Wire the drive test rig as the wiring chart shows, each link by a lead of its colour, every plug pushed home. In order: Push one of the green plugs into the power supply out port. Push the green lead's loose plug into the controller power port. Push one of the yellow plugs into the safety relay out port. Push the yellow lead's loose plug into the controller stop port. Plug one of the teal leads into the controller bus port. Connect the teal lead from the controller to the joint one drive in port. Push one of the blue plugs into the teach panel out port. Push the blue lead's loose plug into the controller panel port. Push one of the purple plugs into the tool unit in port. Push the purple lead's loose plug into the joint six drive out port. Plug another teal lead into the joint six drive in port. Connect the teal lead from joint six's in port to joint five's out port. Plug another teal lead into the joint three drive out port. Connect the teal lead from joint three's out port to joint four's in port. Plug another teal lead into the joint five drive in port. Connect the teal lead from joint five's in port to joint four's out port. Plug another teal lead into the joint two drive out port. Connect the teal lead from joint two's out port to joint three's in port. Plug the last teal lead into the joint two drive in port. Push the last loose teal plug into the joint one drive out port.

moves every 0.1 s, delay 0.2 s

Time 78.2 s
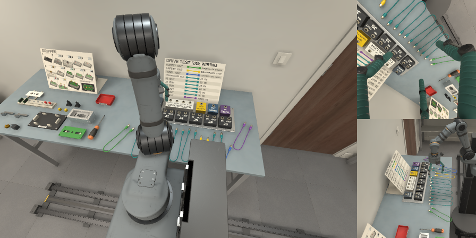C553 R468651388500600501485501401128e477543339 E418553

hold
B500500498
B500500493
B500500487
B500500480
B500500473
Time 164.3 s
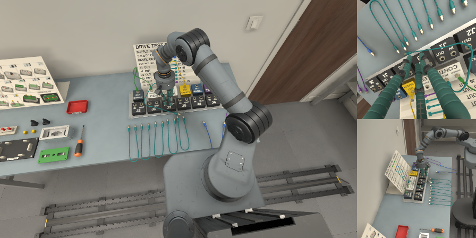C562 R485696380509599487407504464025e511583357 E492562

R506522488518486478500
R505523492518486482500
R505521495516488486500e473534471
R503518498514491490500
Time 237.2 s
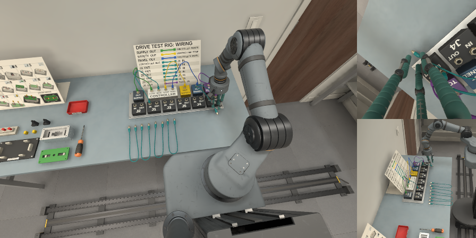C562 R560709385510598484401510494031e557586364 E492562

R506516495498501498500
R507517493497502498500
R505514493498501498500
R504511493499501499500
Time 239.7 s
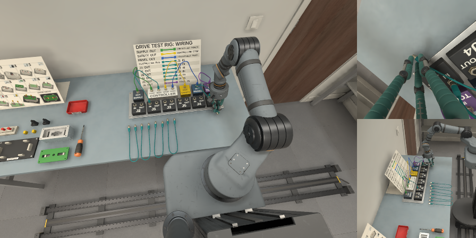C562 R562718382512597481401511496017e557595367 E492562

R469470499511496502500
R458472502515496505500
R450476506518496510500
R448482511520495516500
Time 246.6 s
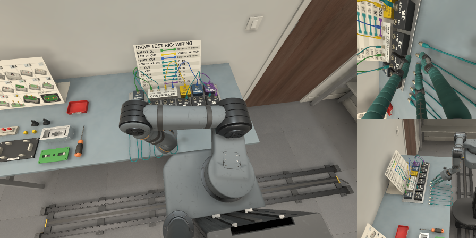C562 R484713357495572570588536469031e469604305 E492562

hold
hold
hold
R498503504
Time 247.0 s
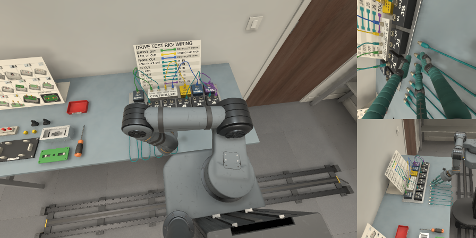C562 R484716358494571570589535472031e470607305 E492562

R496506508499499500500
R497508509
R499508508
R499507505
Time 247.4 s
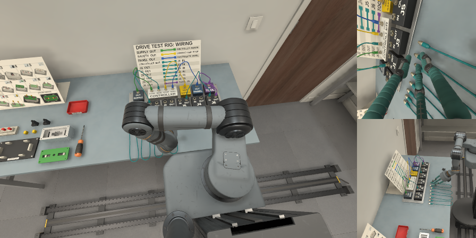C562 R483717359494571570589535472031e470608308 E492562

R500506502
R500506501
R499506500500500500469
R500505499
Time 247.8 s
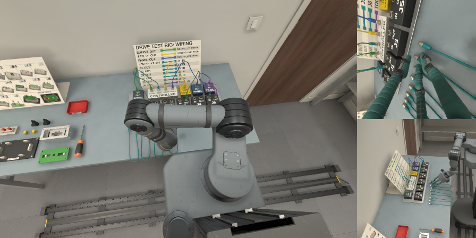C562 R483720362493572569590535473031e470610312 E492562

R501505499
hold
R504503500499500499500
hold
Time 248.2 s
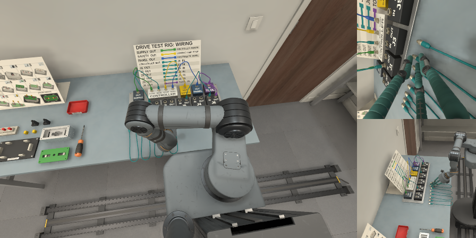C562 R482722362492571570590536473018e470612311 E492562

hold
hold
R504494500498504502500
R506484501495508506500
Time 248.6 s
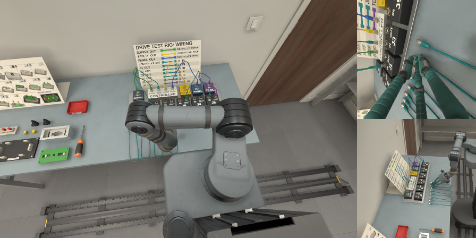C562 R482722361492571569590536474017e470613311 E492562

R505478503493512511500
R505476506491516515500
R505479511489520518500
R506483514488523521500
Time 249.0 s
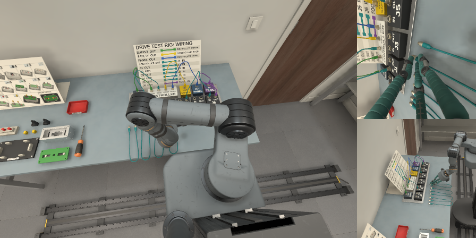C562 R483716362493575566582542461017e474603315 E492562

R507485515488524522500
R508485515487523522500
R507485515487523522500
R506486515487523523500
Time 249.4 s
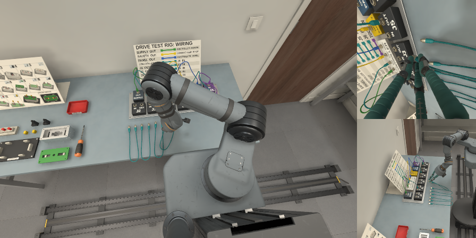C562 R486708367489583555549553430017e489587329 E492562

R506487515487523523500
R506488515487523523500e550490509
R506491515487523522500
R506493516487523523500
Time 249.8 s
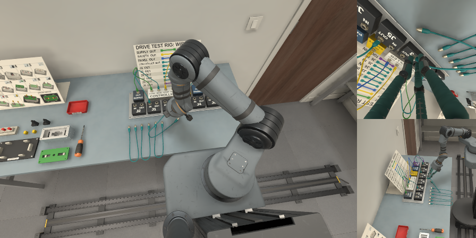C562 R488702373479587545509548413017e511578338 E492562

R505497519487524523500
R506502520487524523500
R506503520487523523500
R505504519487523523500
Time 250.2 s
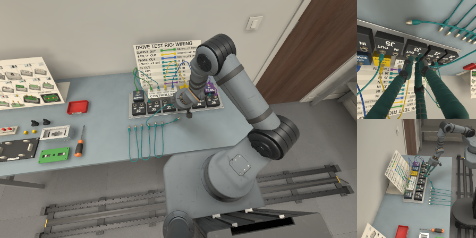C562 R491698381463585538458522412017e528578343 E492562

R502505519488523522500
R499507518489521520500
R497508515491517516500
R495508512493513513500
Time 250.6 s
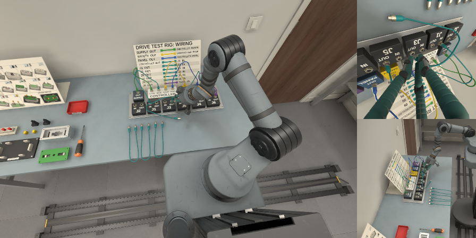C562 R494700390449577538428486432017e537585351 E492562

R494507508496509508500
R495506505498505505500
hold
hold
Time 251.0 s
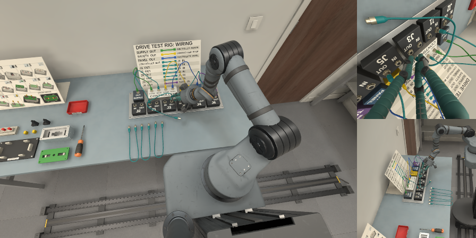C562 R492704395443571541421464450017e539592356 E492562

R500500500
hold
hold
hold
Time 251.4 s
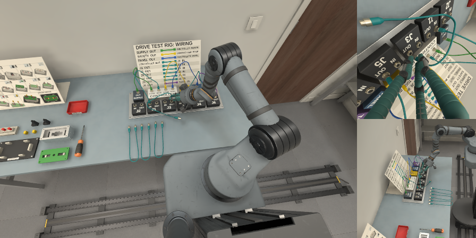C562 R491704395442570541421462452017e539594356 E492562

hold
hold
hold
hold
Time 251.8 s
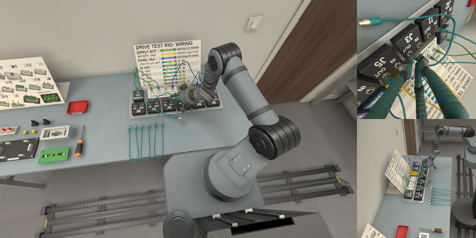C562 R491704396442570541421463452017e539594356 E492562

hold
hold
hold
hold
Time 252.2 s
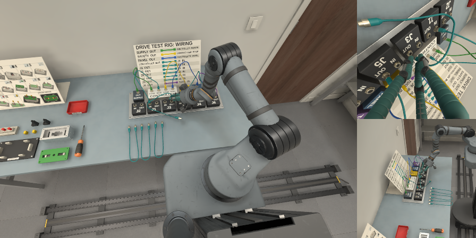C562 R491704396442570541421463452017e539594356 E492562

hold
hold
hold
hold
hold
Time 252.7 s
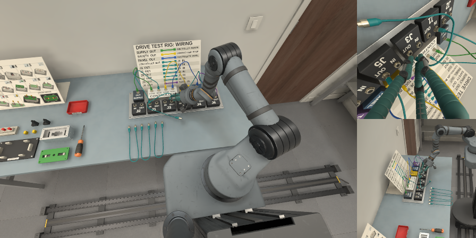C562 R491704396442570541421463452017e539594356 E492562

hold
hold
hold
R500503499501500501500
R500506498502500503500
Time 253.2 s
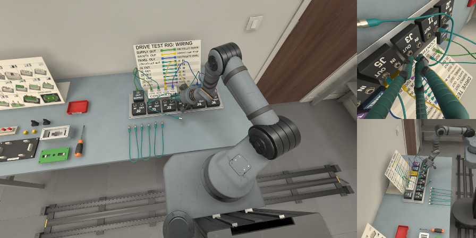C562 R491704396442570541421463452017e539594356 E492562

R499505499
R500504499
R500504500
R500505500
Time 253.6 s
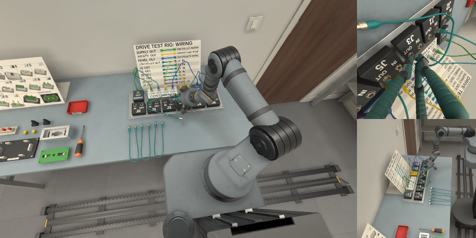C562 R491706395440568542422461451017e539597356 E492562

R500504500499500497500
R501503499497500494500
R501502499496500493500
R502503498497501493500
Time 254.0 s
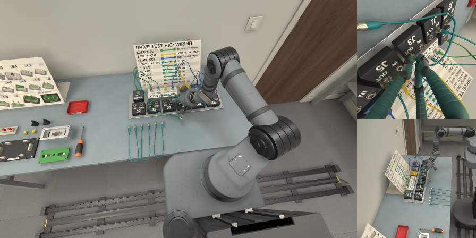C562 R491707395442570542421463451017e539598357 E492562

R503506497497501495500
R503509497
R503513497
R503515496497500498500
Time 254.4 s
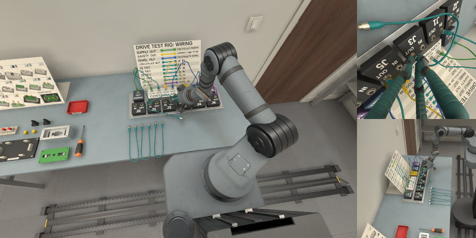C562 R491708396447575540418467453017e535594357 E492562

R502513497
hold
R501507498498500498500
R500503499
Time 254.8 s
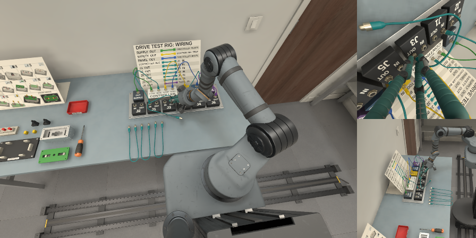C562 R491709396446574540419467452017e535596358 E492562

hold
R500503499499500499500
hold
hold
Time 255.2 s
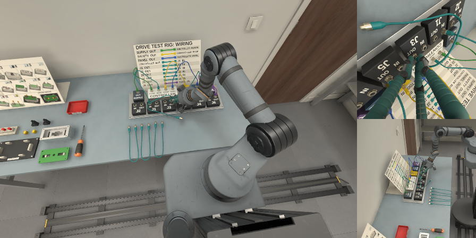C562 R491709395447575539418467453017e535595357 E492562

R500501499
R500500499500500500511
R500500499500500500500
hold
hold
